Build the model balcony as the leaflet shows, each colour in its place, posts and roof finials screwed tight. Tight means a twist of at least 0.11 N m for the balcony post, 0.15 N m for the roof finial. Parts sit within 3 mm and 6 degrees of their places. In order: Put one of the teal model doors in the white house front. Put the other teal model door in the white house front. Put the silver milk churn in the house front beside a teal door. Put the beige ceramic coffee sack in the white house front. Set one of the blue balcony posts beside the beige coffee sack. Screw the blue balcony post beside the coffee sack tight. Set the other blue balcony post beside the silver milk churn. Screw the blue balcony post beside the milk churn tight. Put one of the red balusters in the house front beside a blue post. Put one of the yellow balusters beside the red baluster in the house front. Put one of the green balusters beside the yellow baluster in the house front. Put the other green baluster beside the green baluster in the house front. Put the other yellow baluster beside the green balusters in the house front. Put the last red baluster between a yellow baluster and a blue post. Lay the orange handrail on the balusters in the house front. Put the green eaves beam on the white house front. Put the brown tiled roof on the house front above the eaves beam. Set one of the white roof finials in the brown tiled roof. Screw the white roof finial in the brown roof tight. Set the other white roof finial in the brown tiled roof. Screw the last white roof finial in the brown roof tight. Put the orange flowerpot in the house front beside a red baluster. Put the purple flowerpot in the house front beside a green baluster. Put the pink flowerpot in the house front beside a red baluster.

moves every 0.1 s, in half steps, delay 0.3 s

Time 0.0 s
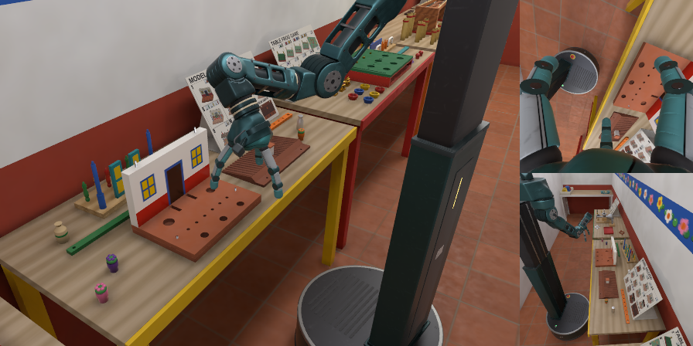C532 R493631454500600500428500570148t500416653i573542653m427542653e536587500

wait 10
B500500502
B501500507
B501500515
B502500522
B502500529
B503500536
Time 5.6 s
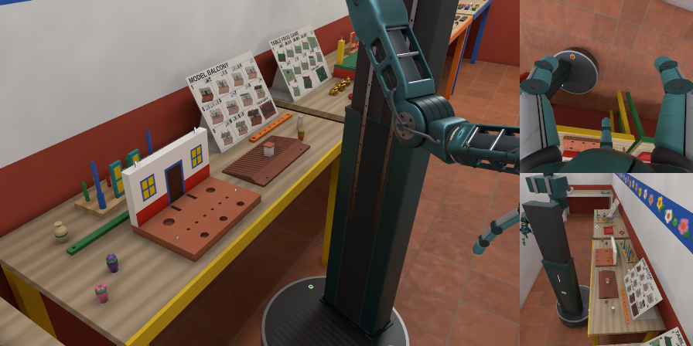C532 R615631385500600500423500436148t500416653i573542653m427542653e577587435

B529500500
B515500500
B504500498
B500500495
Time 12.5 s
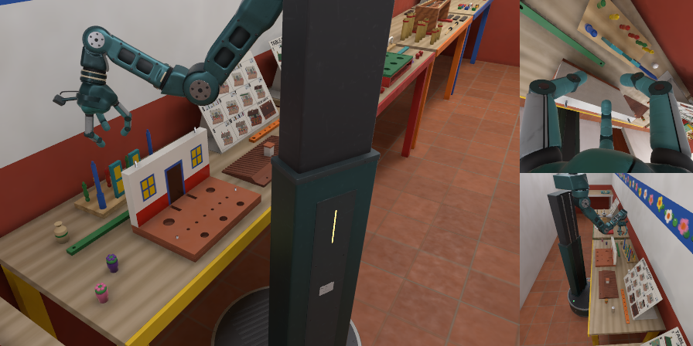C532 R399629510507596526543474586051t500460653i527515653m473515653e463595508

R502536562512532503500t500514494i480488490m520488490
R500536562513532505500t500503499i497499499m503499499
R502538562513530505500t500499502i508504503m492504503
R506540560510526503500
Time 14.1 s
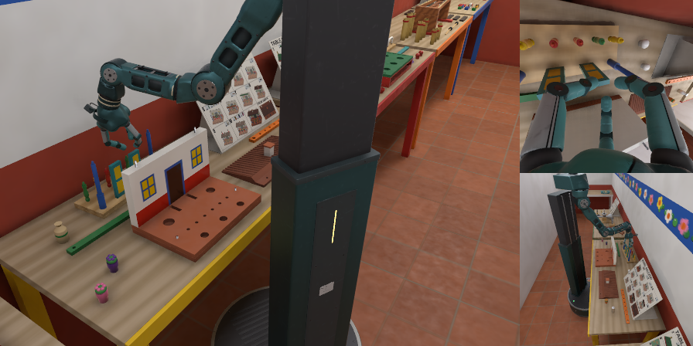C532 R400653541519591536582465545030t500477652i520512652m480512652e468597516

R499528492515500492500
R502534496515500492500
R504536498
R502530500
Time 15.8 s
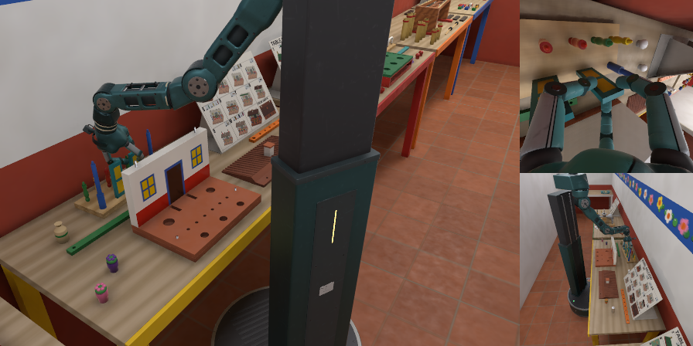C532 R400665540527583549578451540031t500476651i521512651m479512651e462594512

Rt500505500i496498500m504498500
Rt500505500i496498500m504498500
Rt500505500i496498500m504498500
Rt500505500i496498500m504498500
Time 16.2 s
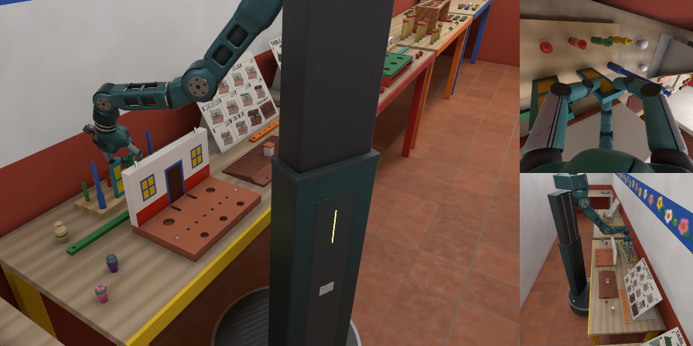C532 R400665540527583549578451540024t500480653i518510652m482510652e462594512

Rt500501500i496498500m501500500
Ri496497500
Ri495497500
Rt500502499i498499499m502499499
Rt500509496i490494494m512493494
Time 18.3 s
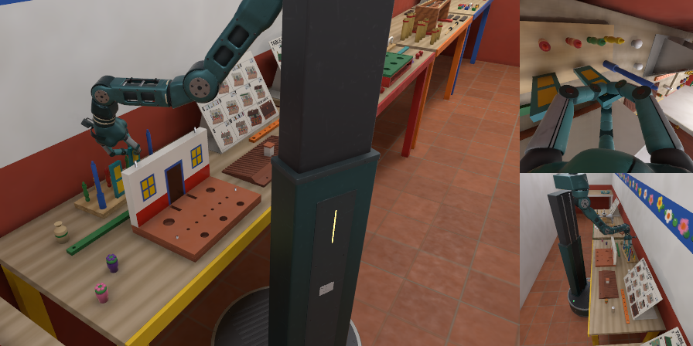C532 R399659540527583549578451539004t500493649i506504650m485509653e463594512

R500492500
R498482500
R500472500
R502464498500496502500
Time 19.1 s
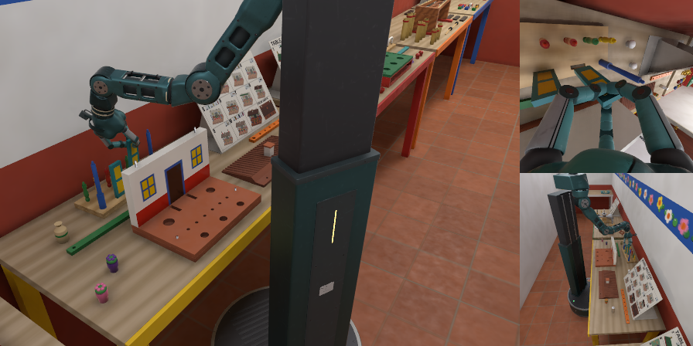C532 R399652540524583551578452541004t500493649i506504650m485509653e464595512

R519440470509480505500
R521444466509480505500
R520446460511480507500
R522450458511480507500
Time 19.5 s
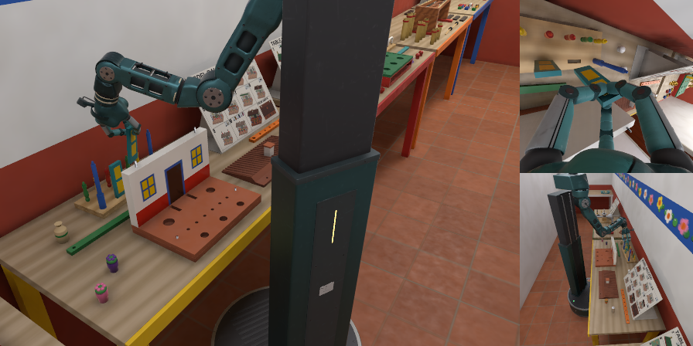C532 R402639535513581558574453549004t500493649i506504650m485509653e471600509

R526452457509480505500
R528454455509480505500
R529460451509480507500
R531466449509480507500
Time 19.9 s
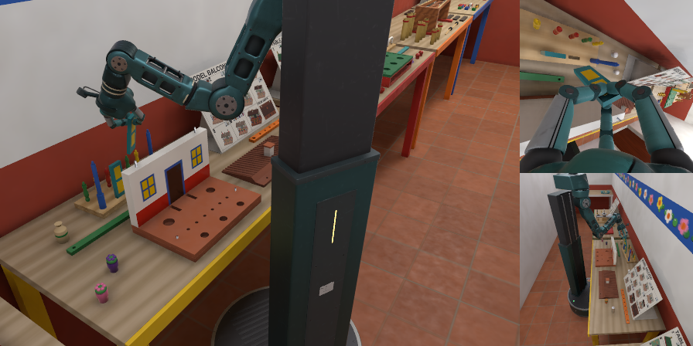C532 R406627527499576564568453557004t500493649i506504650m485509653e478603505

R535468448507480505500
R539472446507480505500
R543476447505480506500
R547482449504480504500
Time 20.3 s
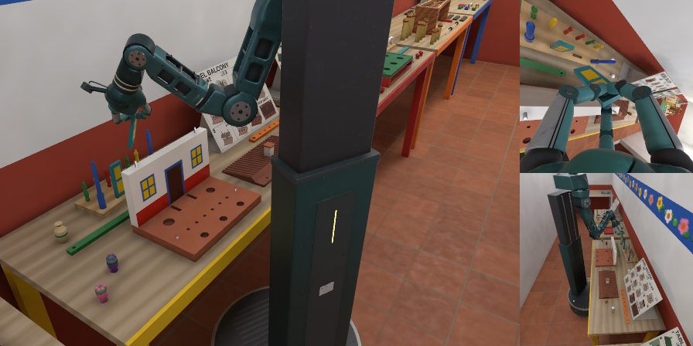C532 R413618516484572568561453564004t500493649i506504650m485509653e485606501

R550488455504478502500
R550492459504478500500
R554496460504478500500
R559502462502476498500
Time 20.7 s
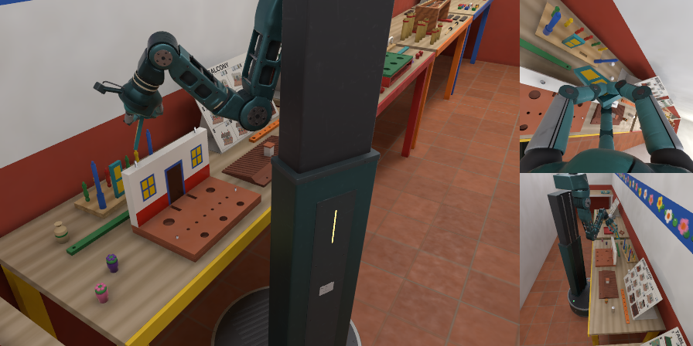C532 R422613504470569567552453572004t500493649i506504650m485509653e493608499

R561510466503474494500
R561518470505472491500
R552524479507472489500
R541532486507470487500
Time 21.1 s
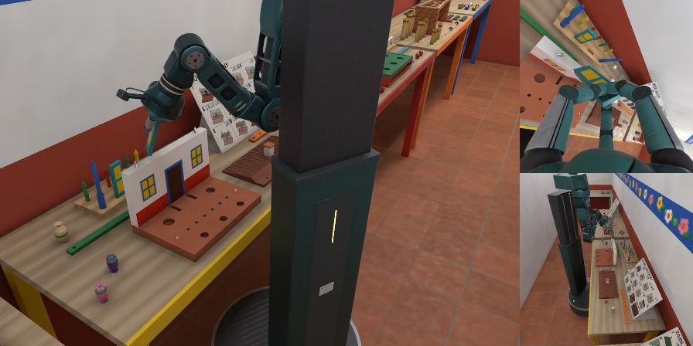C532 R434613496459567561537451579004t500493649i506504650m485509653e503610501

R527540493508472483500
R516548500508472483500
R507556507508474481500
R499564512506474479500
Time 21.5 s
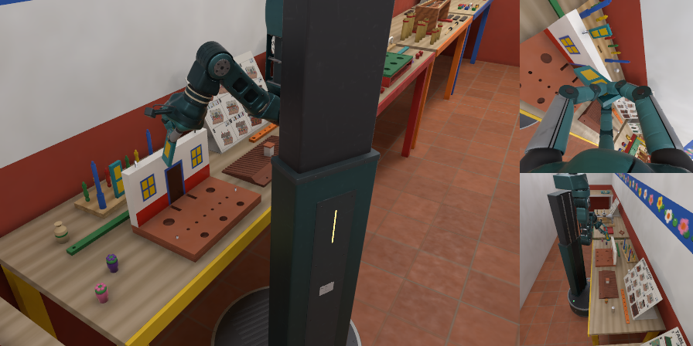C532 R444618491452568556518445582004t500493649i506504650m485509653e513611507

R491566513504476481500
R487566513500480482500
R483564516496484484500
R480564518495486486500
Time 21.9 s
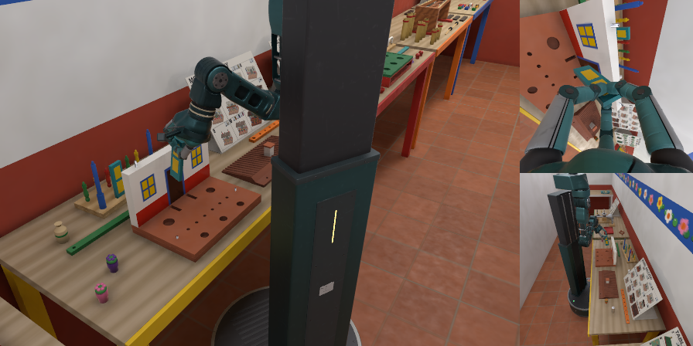C532 R445632493451572549490439579004t500493649i506504650m485509653e519610511

R482560518493490487500
R484554518491492489500
R487546515493494495500
R491536511496498498500
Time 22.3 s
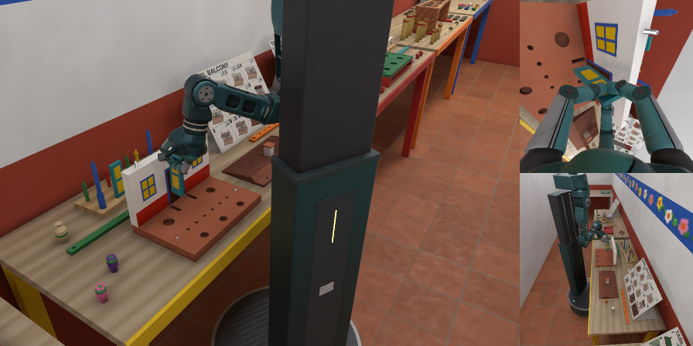C532 R442646496454578542474443578004t500493649i506504650m485509653e522610511

R495526507
R496516504
R498508500
hold
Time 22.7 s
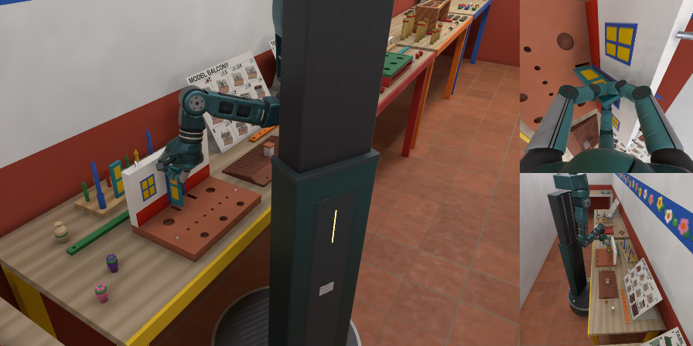C532 R439656499456582537469448579004t500493649i506503650m485509653e522610509

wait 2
R498500502
R494504503502500500500
R494504503
R494504501502500500500
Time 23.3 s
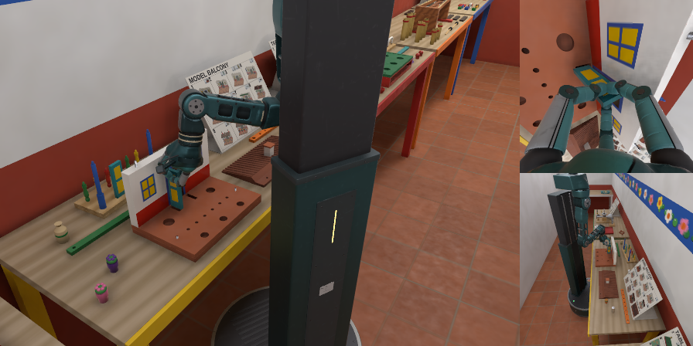C532 R439658499456582537469448579004t500493649i506503650m485509653e522610509

R494504503502502500500
R496504502502502502500
hold
R500502500502500500500
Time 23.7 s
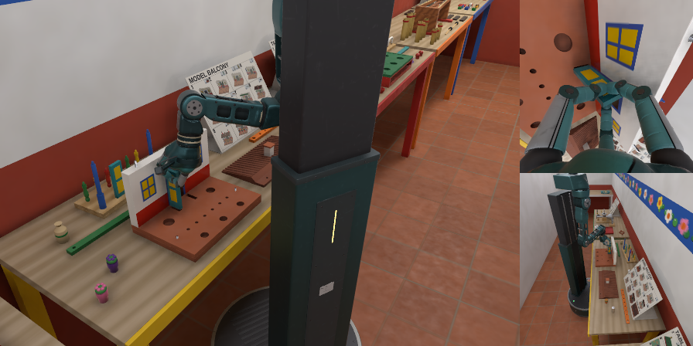C532 R438658499456581538469447579004t500493649i506503650m485509653e520610509

hold
hold
hold
R502502500
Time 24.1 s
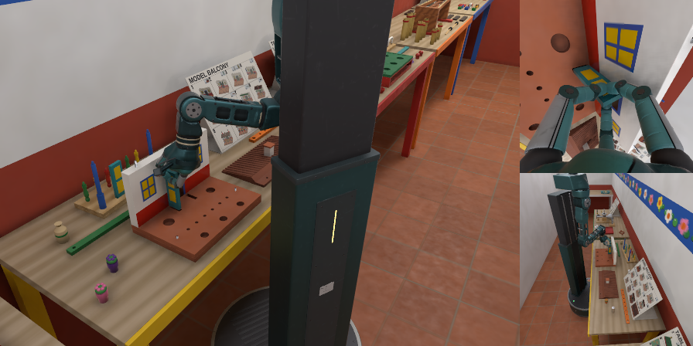C532 R437659500456581540470445578004t500493649i506503650m485509653e520610509

R502504500
R500504500
R500504500
R500504500
R500504500
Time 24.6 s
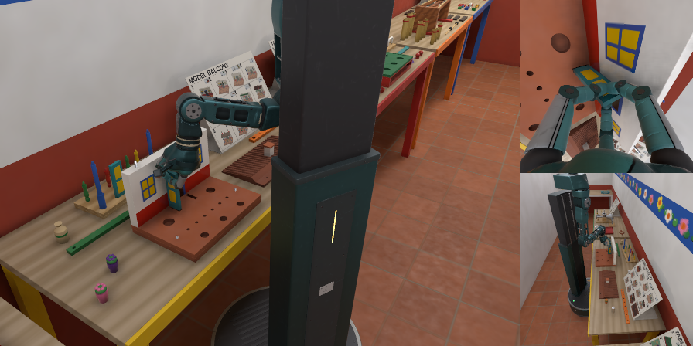C532 R437660500456581540470445578004t500493649i506503650m485509653e520610509

R500504500
R500504500
R500504500
R500504500
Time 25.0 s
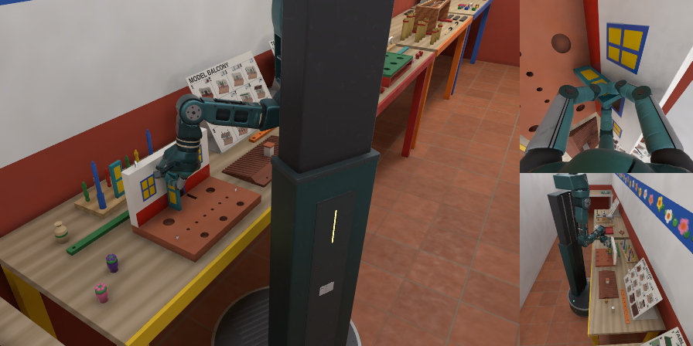C532 R437661500456581540470445578004t500493649i506503650m485509653e520610509

R500504500
hold
R502504500
R500506500
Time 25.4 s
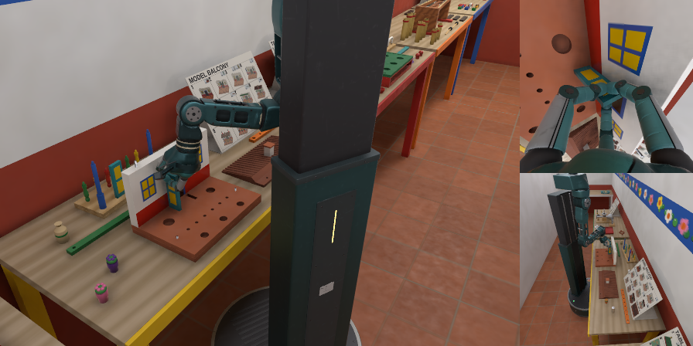C532 R437661500456581540470445578004t500493649i506503650m485509653e520610509

R500506500
hold
R500502500
R500504500
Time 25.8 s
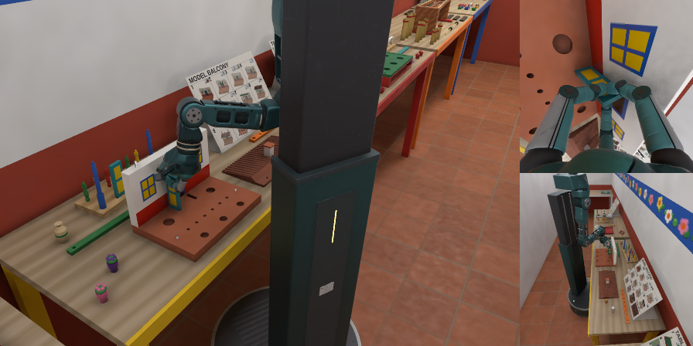C532 R437663500456581540470445578004t500493649i506503650m485509653e520610509

hold
hold
hold
hold
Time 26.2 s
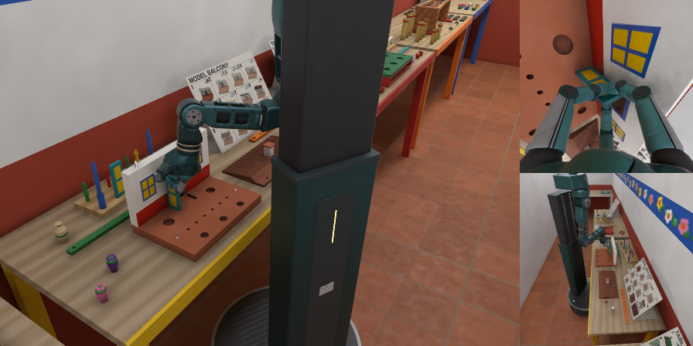C532 R437663500456581540470445578004t500493649i506503650m485509653e520610509

R500504500
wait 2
R500506500
hold
R500508500
hold
R502510502
hold
R498500500500500500500
R500500500
hold
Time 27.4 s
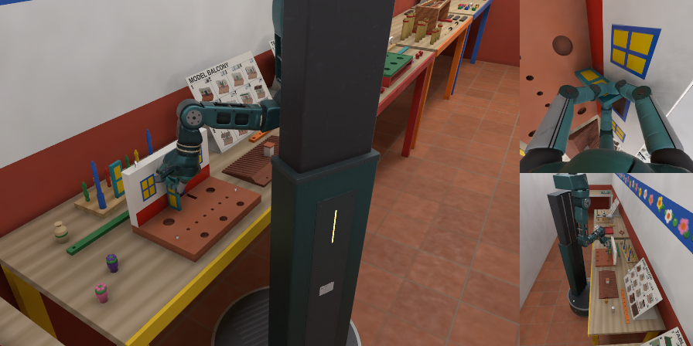C532 R437663500456580540471445578003t500494649i506504650m485509652e520610509

hold
hold
hold
hold
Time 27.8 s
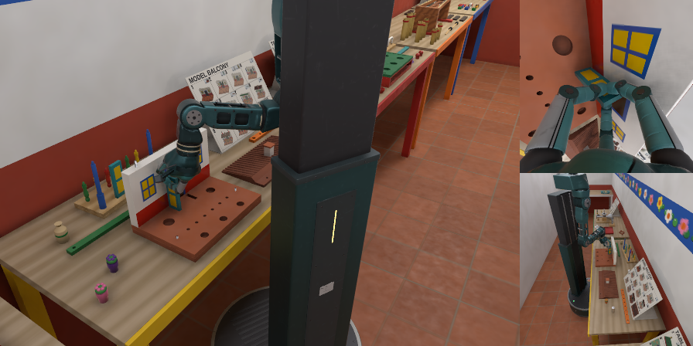C532 R437663500456580540470445578004t500494649i506503650m485509653e520610509

R500500502498500498500
hold
R500498500
hold
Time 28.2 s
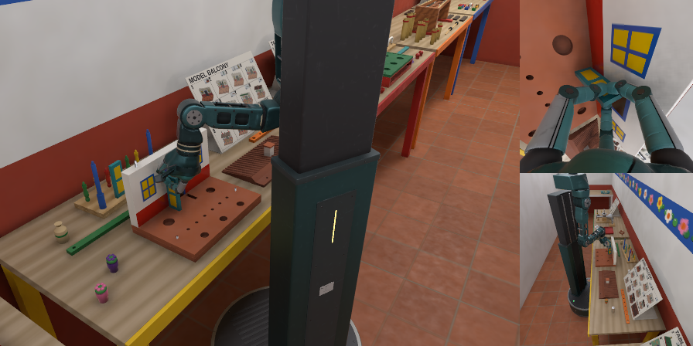C532 R437663500456580540470445578004t500494649i506503650m485509653e520610509

R500496500
R500496500
R500496500
hold
hold
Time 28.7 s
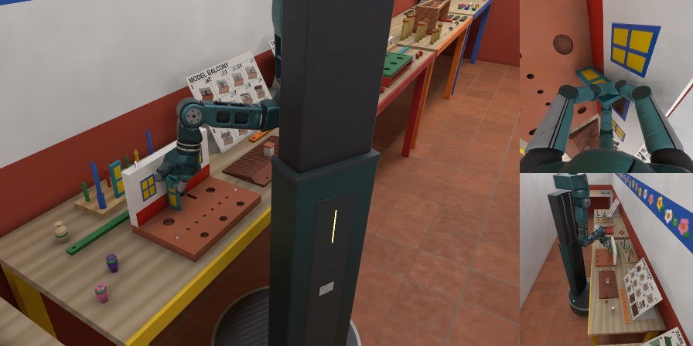C532 R437663500456581539470446578004t500494649i506503650m485509653e520610509

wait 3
R500502500
R500504498
hold
R500502500
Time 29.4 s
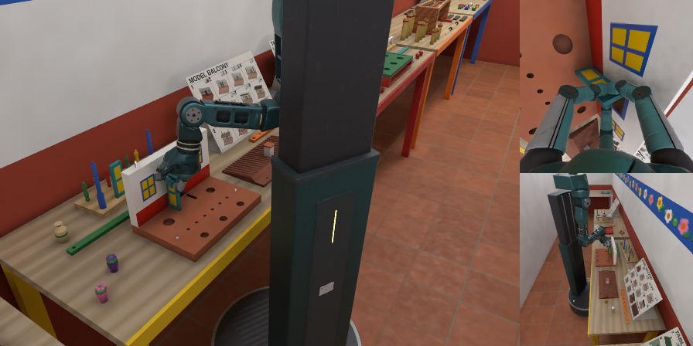C532 R437662500456581539470446578004t500494649i506503650m485509653e520610509

R500504500
R500504500
R500500500
hold
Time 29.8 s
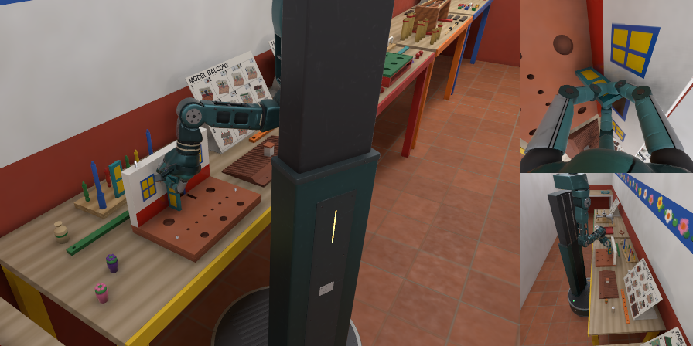C532 R437663500456581539470446578004t500494649i506503650m485509653e520610509

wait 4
Ri482490487
R504500502t500509495i485492489m522487486
R506502503t500499499i496498496m512493493
R504502504t500489503i508505502m501499499
Rt500487504i511507503m498501500
Rt500487504i512507504m497501500
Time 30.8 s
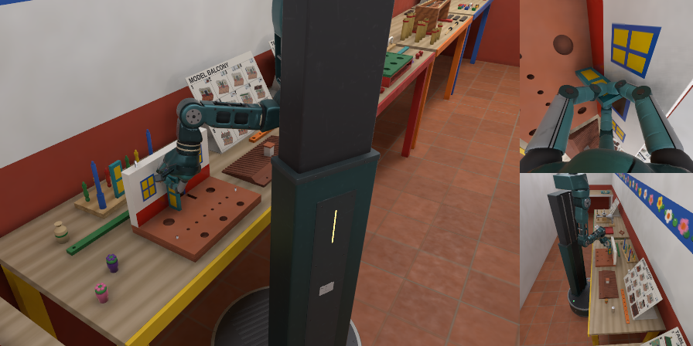C532 R437663500456581539470446578004t500494649i506503650m485509653e521610509

R500500500t500492502i509505503
Rt500498500i503502501
Rt500501500
R500498500
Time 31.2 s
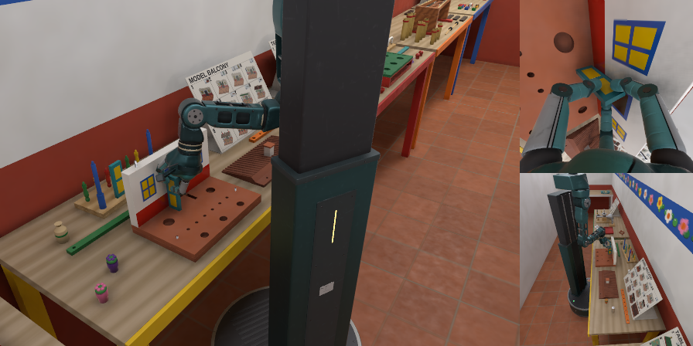C532 R438663500456581539470446578018t500483652i514508651m484509652e521610509

R504492498t500501500
R507486493i499500500
R513474487500502500500
R516462482500506500500
